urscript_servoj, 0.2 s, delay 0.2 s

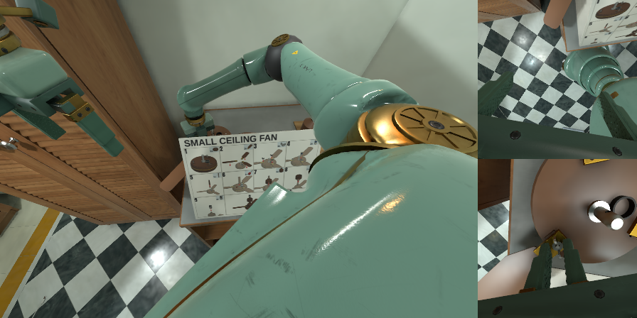R joints 94 39 -115 82 113 -76 80, 522 -265 890, 0 0 -100, -27 -96 0, 17. L joints 120 12 -89 92 154 -117 58, 404 -4 1208, 0 0 -100, -89 -46 0, 110. Torso joints 367. Base. Head -46 54. Camera 107 -53 1393, 40 -42 -81, -72 -70 0
servoj([1.6322, 0.6872, -2.0047, 1.4389, 1.9712, -1.3180, 1.3931]) # right
rq_move(216) # right
servoj([2.1026, 0.2019, -1.5475, 1.6086, 2.6846, -2.0417, 1.0176]) # left
rq_move(0) # left
set_torso([0.367])
set_base([0.000, 0.000, 0.0000])
set_head([-0.8001, 0.9503])

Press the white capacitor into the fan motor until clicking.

servoj([1.6451, 0.6908, -2.0044, 1.4467, 1.9813, -1.3306, 1.4047]) # right
rq_move(161) # right
